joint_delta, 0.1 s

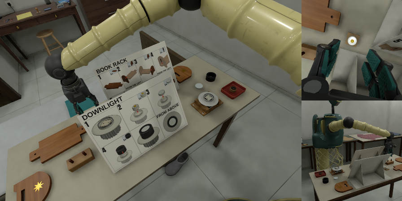R joints 120 61 43 86 -74 -71 -103, 767 -573 182, 0 0 -100, -87 -49 0, 58. Torso joints 657. Camera 458 -147 680, 4 -66 -75, -99 6 -11

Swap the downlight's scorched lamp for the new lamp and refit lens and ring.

R499500499500500502500500
